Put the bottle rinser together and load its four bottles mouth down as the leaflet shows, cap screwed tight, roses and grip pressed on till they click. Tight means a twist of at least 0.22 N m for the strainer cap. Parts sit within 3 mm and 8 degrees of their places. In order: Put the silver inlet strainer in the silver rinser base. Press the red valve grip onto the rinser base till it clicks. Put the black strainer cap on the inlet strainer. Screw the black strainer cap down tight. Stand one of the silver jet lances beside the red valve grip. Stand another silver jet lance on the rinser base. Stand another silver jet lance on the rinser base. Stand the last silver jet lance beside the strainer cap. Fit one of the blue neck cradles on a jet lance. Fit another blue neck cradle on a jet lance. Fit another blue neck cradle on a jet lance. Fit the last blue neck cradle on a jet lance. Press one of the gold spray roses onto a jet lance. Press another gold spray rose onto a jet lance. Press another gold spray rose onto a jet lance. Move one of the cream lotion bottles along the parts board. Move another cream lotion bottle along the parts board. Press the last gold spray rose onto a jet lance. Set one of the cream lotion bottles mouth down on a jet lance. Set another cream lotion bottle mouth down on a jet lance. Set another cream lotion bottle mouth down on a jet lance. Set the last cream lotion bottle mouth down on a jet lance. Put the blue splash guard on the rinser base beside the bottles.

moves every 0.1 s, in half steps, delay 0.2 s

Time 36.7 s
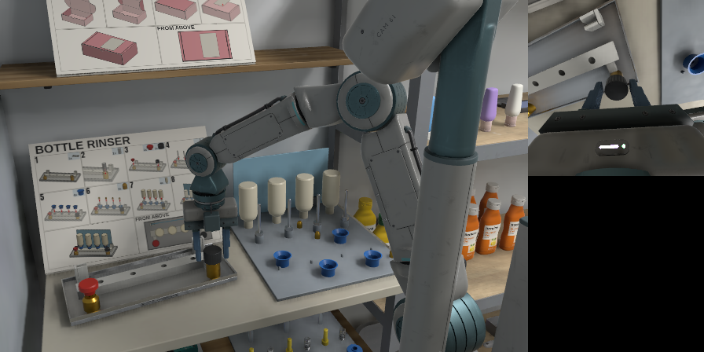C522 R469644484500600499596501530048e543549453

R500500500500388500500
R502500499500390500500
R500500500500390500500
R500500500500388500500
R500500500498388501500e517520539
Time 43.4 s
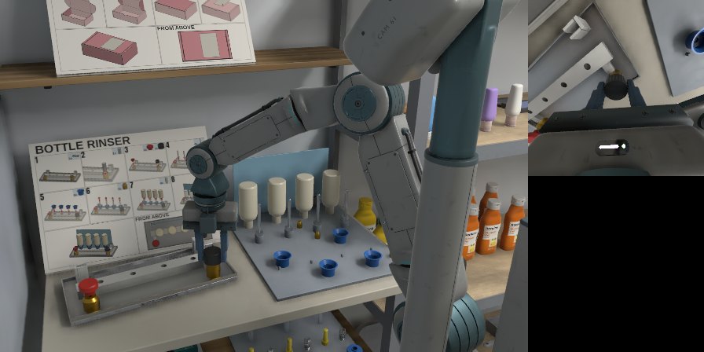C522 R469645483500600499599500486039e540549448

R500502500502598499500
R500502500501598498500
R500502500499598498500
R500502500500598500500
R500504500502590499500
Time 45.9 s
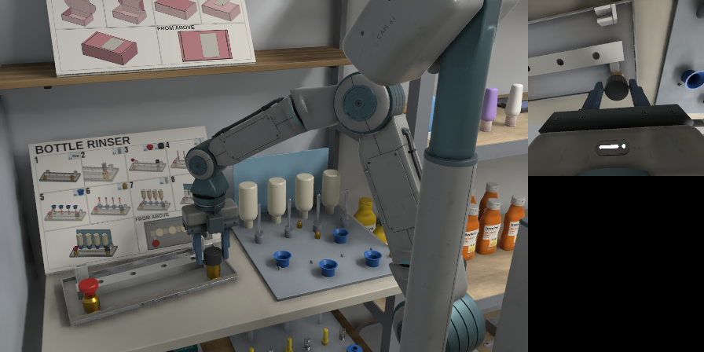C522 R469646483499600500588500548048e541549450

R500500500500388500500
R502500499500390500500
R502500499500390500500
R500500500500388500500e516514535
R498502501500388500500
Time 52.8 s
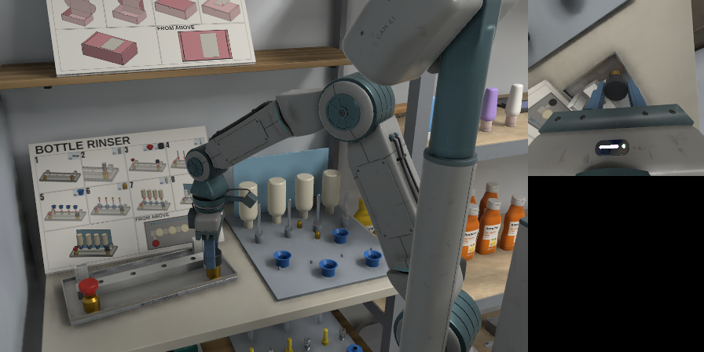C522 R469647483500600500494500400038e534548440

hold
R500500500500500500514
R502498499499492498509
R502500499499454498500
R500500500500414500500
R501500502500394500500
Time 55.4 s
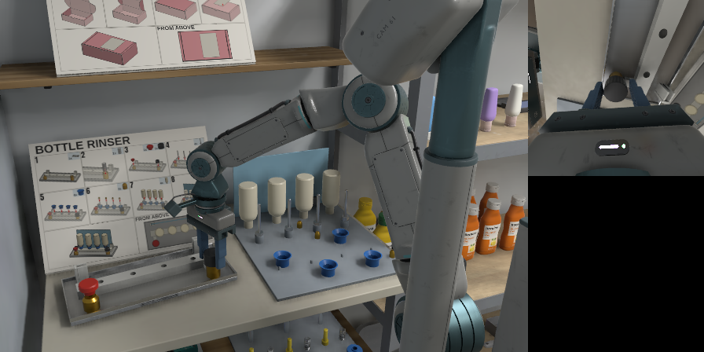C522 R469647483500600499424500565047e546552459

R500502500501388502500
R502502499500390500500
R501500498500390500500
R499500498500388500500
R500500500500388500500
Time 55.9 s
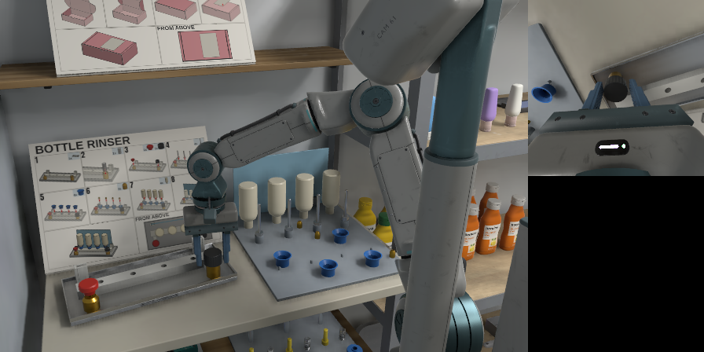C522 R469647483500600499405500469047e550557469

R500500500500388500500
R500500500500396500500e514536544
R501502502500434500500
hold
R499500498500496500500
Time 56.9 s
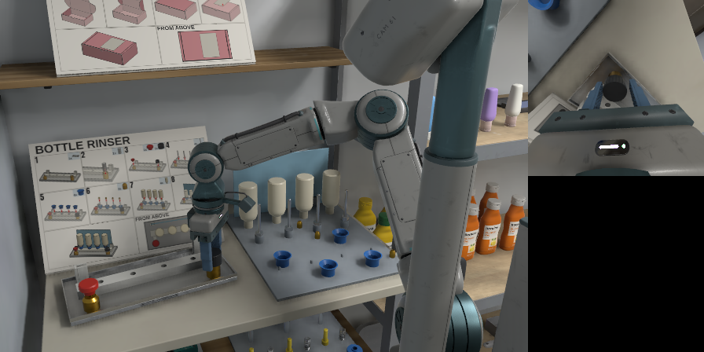C522 R469647483501600500476500403047e554566481

hold
R499502498
R499504498
hold
R499506498
R499504498498506501500
R499504498500538500500
R499504498500574500500
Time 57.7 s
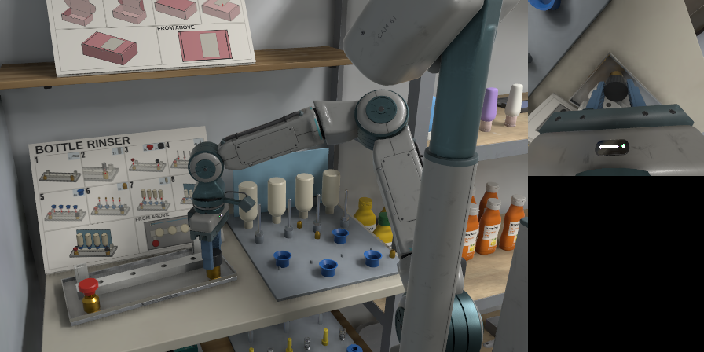C522 R469647484501600500475500403038e554566481

R499504498500592500500
R499504498500596500500
R499504498500598500500
R499504498501598502500
R499504498501596502500
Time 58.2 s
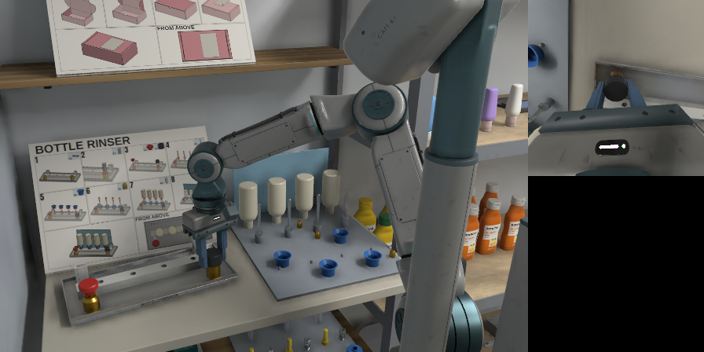C522 R469647484501600499419500441038e552561474

R499504498500596500500
R499504496502598499500
R497504497502598499500
R497504497502596499500
R498504499502596499500
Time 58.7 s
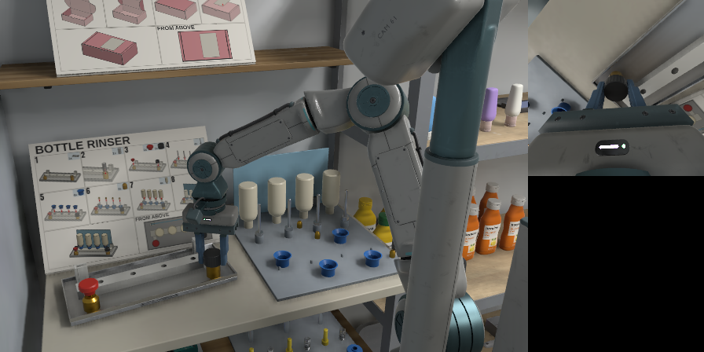C522 R469647484500600500403500525038e548555465

R498504499502596501500
R498504499502596501500
R498504499502596501500
R498504499502598501500
R498502499502598501500
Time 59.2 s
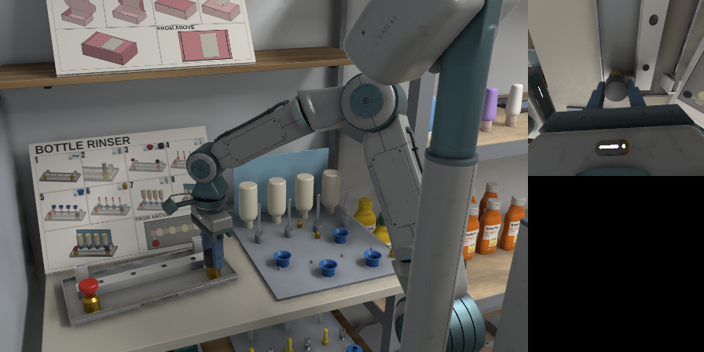C522 R469647483501600500456501590038e544552458

R496502499502596499500
R496504499502596499500
R496504501504598499500
R496504501504598499500
R498502501504592499500
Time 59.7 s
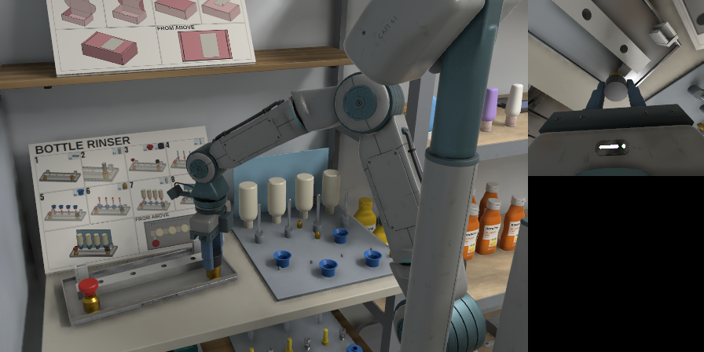C522 R469648483500600499540501592038e541550452

R498504501504572499500
R498504501502550499500
R498502501501538498500
R498504501501536498500
R498504501501536498500
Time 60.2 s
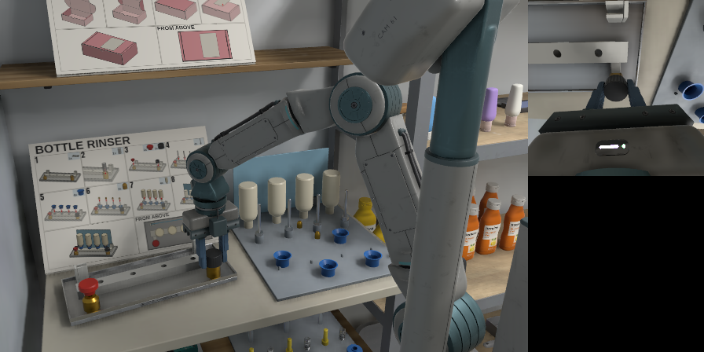C522 R469648483500600500587500549038e539549448

R498504501501536498500
R498504501501536498500
R498504501501536498500
R498504501501536498500
R498504501501536498500
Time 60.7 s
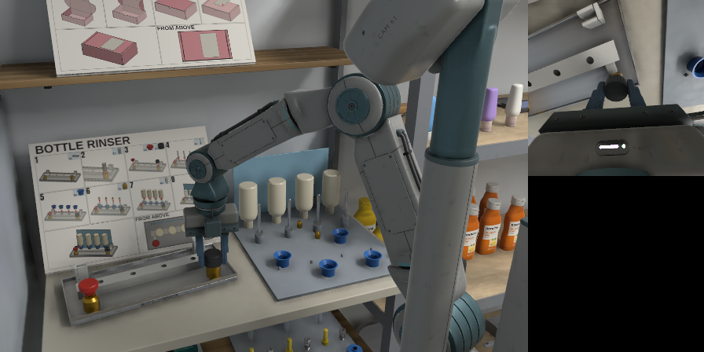C522 R469648483500600500598500519038e538549446

R499504502501534498500
R499504502501534498500
R499502502501538498500
R498504501501538498500
R500500500500496500500
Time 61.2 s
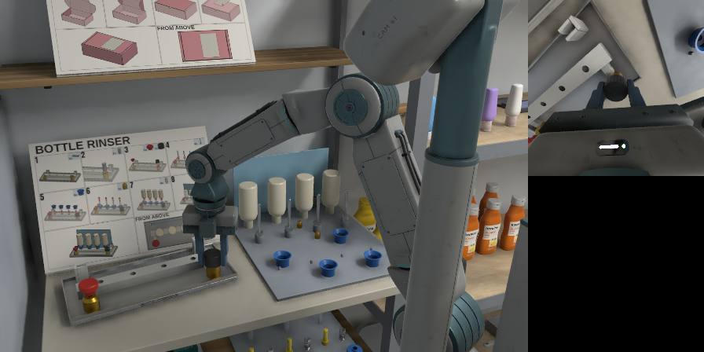C522 R469648483500600500599500490038e537549445

hold
hold
hold
hold
R500500500500498500517
hold
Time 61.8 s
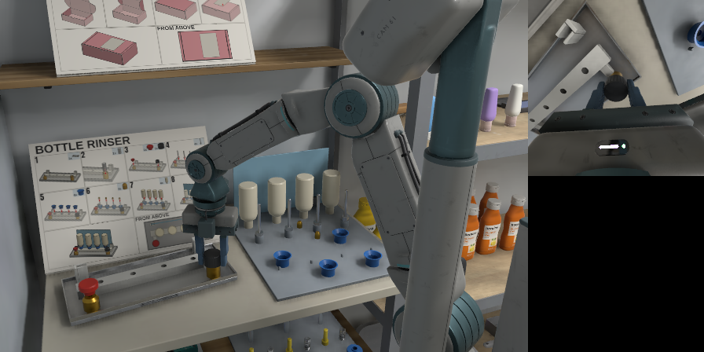C522 R469648483500600500599500487038e537549445

hold
hold
hold
hold
R500476500
R501454502500498500500
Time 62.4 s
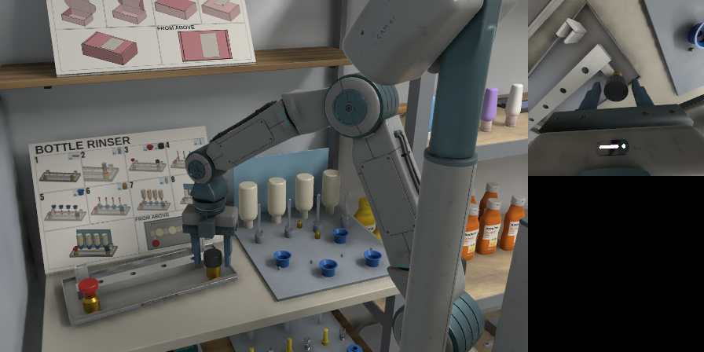C522 R469648483500600500599500488055e537549445

R505450509502496499500
R512462520502494499500
R524466539506488500500
R535466559511480501500
R542464573513474501500
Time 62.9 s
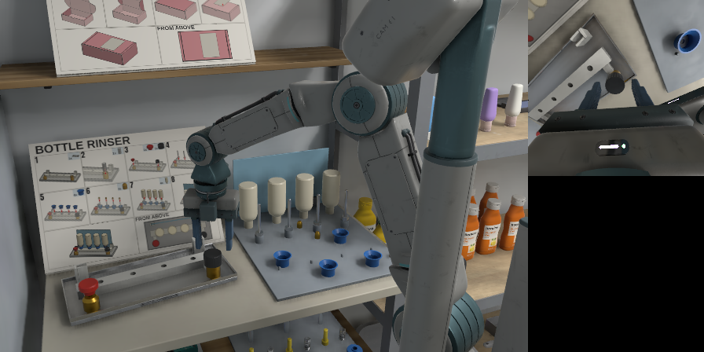C522 R470638486500600501600500492055e540547443

R546462582513470501500
R548458588513468501500
R548460588513468501500
R551472583511470501500
R555486576506472500500
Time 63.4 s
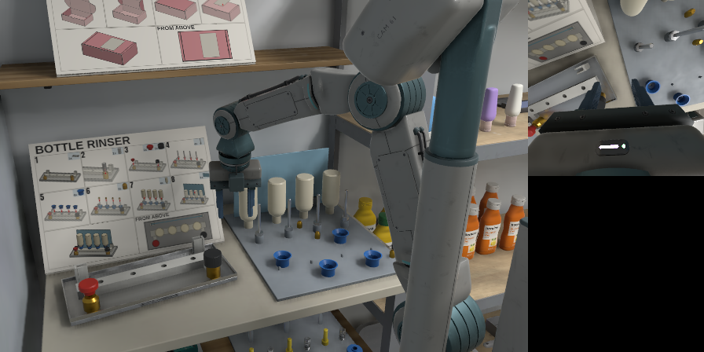C522 R482628507497599512599501517055e546545443

R548498559504478499500
R534506538502486499500
R518506518
hold
hold
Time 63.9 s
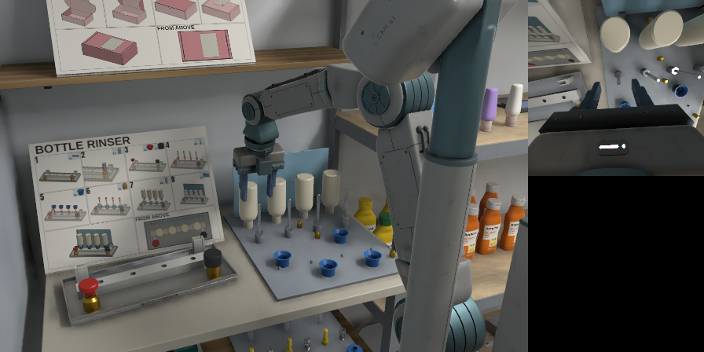C522 R493626522494599516593500536055e551546447

hold
hold
R503522497500500500472
R505544495
R505558496
R502556499
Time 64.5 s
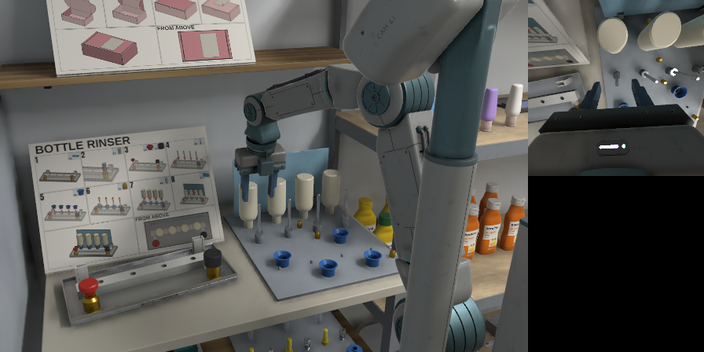C522 R493627522494599516593500536048e551546448

R502548499
R500534500
R500518500
hold
hold
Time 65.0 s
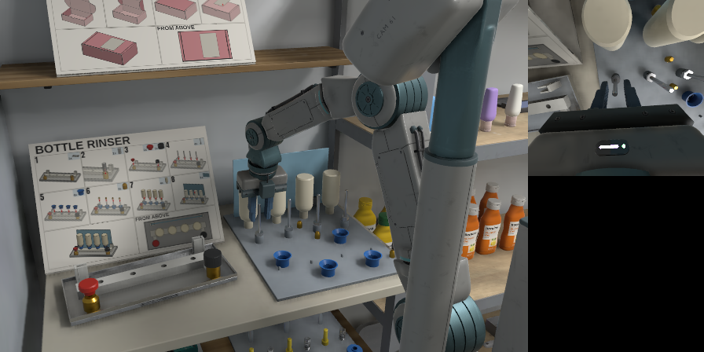C522 R494641522494599516593500536027e549547451

hold
R500500500500500500472
hold
hold
hold
hold
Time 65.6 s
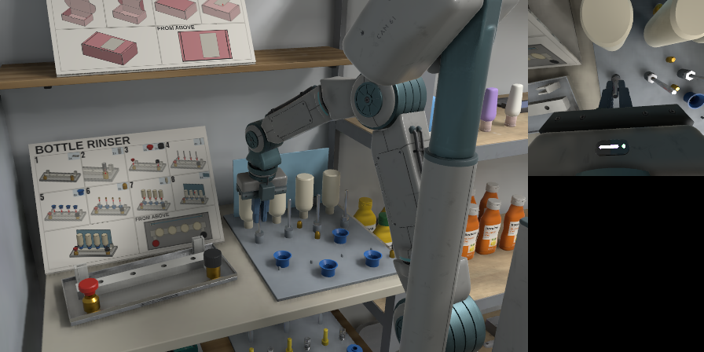C522 R494641522494599516593500536007e549548451

hold
R500478500
R499456498
R495450495
R485460490
R463470479
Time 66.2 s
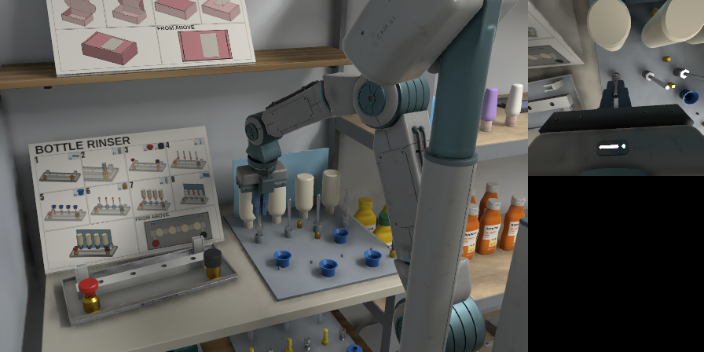C522 R494635522494599516593500536007e550547450

R444476464
R424480453
R411480444
R404482440
R404486440
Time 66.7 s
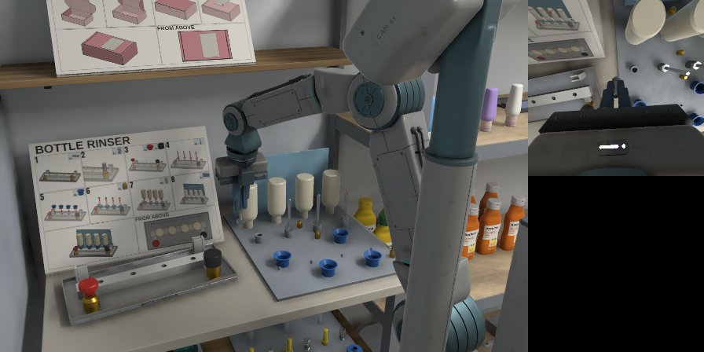C522 R480628513494599516593500536007e547546447

R404490442
R403494442
R400500441
R401502443
R403504442
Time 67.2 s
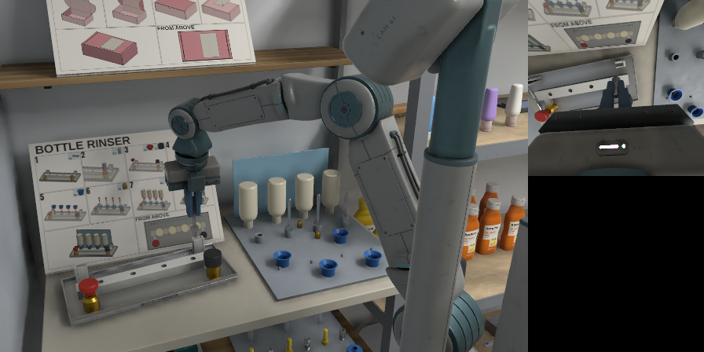C522 R455625497494599516593500536007e535550446

R405504444501500502500
R409506445
R414508445
R418512446
R425512447
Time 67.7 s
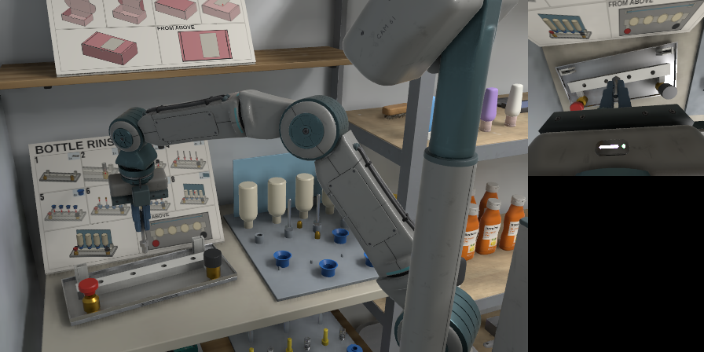C522 R430627482494599516593500536007e519558446

R434512452
R445512460
R464518475
R482522487
R493514496
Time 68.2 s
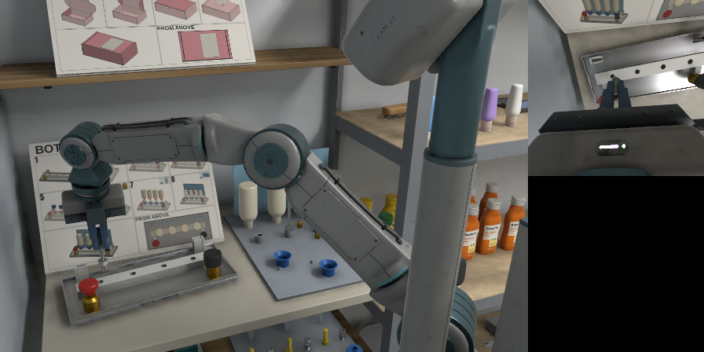C522 R413630470494599516593500536007e503570442

hold
hold
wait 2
R501502502
R501506502
R501512502
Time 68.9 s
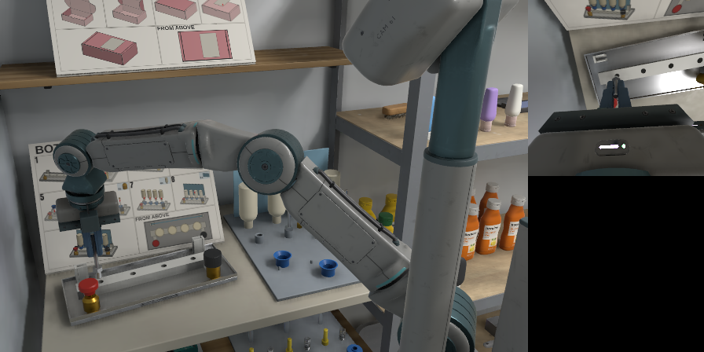C522 R411633469494599516593500536007e501572441

R501512502
R501512502
R501510502
R501510502
R501510502
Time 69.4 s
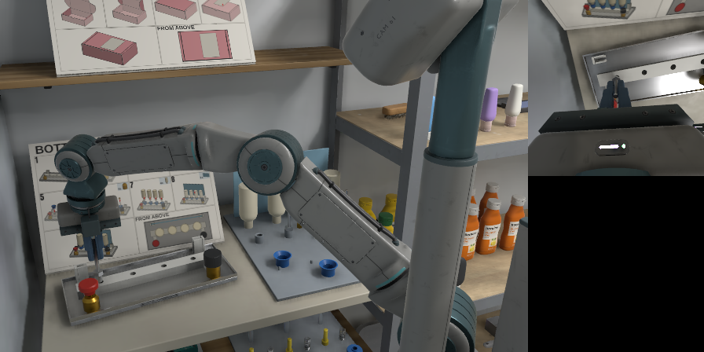C522 R411636469494599516593500536007e501572442

R500512500
R500512500
R500512500e502502508
R500512500
R500508500
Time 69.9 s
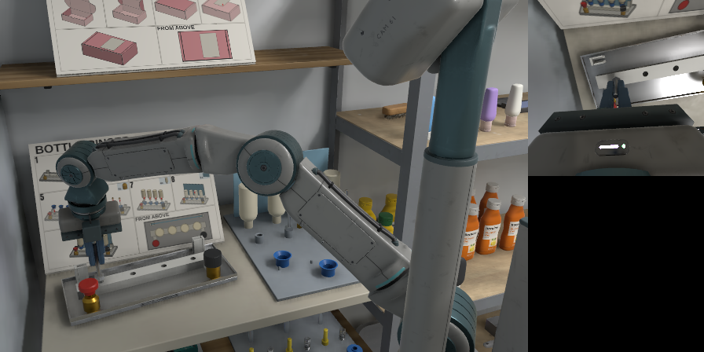C522 R411639469494599516593500536007e501573442

hold
R500500500
hold
hold
R500500500500500500521
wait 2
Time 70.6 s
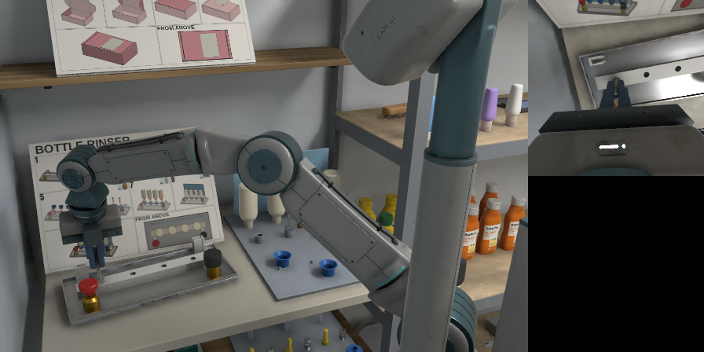C522 R411640469494599516593500536007e501573443

hold
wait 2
R502470499
R502440499
R504428499
R507440504
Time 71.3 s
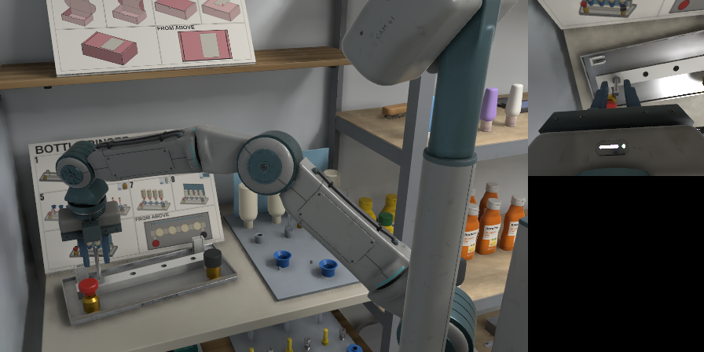C522 R411636469494599516593500536028e501573443

R523454514
R541462528
R563462540
R581460552
R593464557
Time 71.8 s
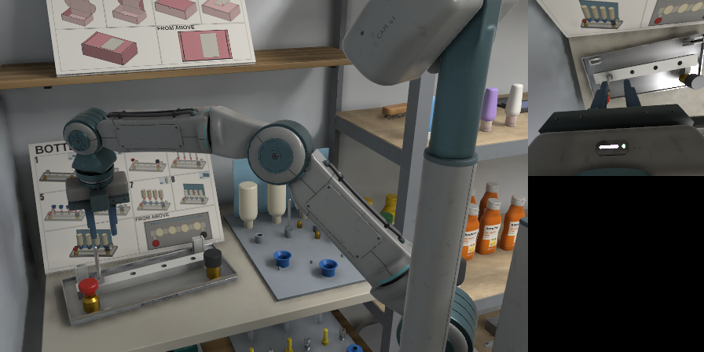C522 R417623473494599516593500536028e505568443

R597474556
R599486555
R601494555
R603502554
R602504552
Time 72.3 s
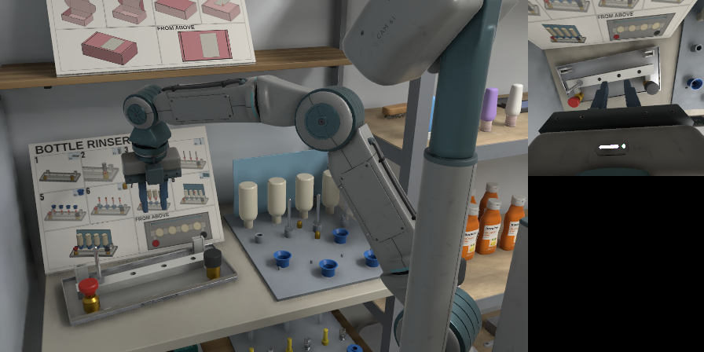C522 R442616488493599516593500536028e525554445

R604504552
R604504552
R602504552
R600504553
R600506553
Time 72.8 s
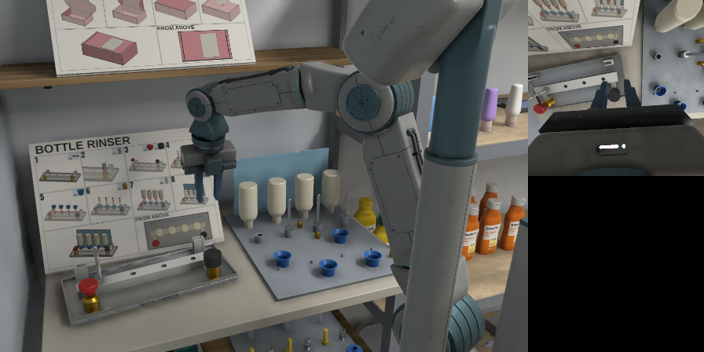C522 R469617502493598516593500536028e542546443

R601510555
R599516557
R596520560
R590524560
R585528557
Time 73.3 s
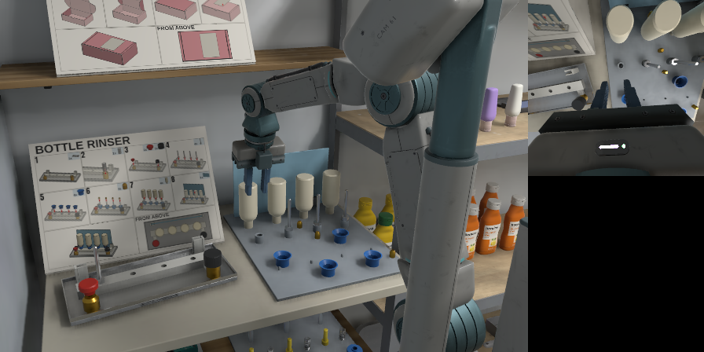C522 R495620517493598516593500536028e552543441

R568524547
R547518534
R524508518
hold
R500500500
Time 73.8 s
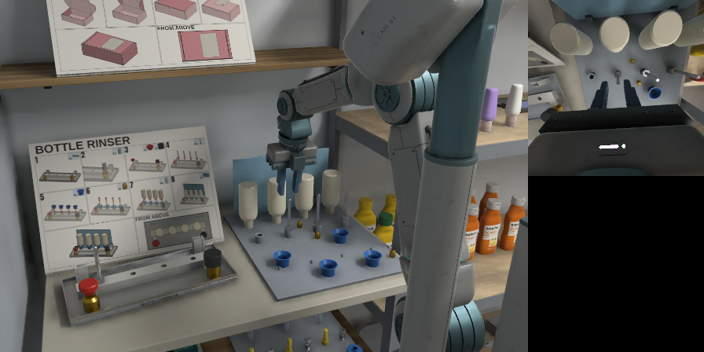C522 R512626529493599516593500536028e556544445

hold
hold
hold
R498522501
R498544501
R498560501
